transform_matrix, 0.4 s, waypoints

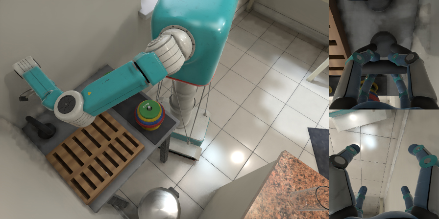R 152 -333 668, 0 0 -100, 53 -85 0, 109, tips 0 -61 123, 61 0 123, 0 62 124, -61 0 123. L 516 404 878, -1 0 -100, 93 37 0, 28, tips 0 19 122, 19 0 122, 0 -23 122, -23 0 122. Base. Camera -93 686 1670, 14 -45 -88, -94 -33 2
right matrix: 0.848 0.530 0.001 0.152 0.530 -0.848 -0.001 -0.333 0.000 0.001 -1.000 0.668; gripper: 0.109; thumb: 0.000 -0.061 0.123; index: 0.061 0.000 0.123; middle: 0.000 0.062 0.124; ring: -0.061 0.000 0.123
left matrix: -0.367 0.930 -0.005 0.516 0.930 0.367 0.002 0.404 0.004 -0.004 -1.000 0.878; gripper: 0.028; thumb: 0.000 0.019 0.122; index: 0.019 0.000 0.122; middle: 0.000 -0.023 0.122; ring: -0.023 0.000 0.122
base: 0.000 0.000 0.000

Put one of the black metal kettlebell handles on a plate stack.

right matrix: 0.848 0.530 0.003 0.152 0.530 -0.848 0.000 -0.333 0.002 0.001 -1.000 0.668; middle: 0.000 0.061 0.124
left matrix: -0.559 0.829 0.001 0.489 0.829 0.559 0.003 0.377 0.001 0.003 -1.000 0.995; gripper: 0.013; thumb: 0.000 -0.006 0.107; index: -0.012 0.000 0.101; middle: 0.000 0.010 0.101; ring: 0.012 0.000 0.100
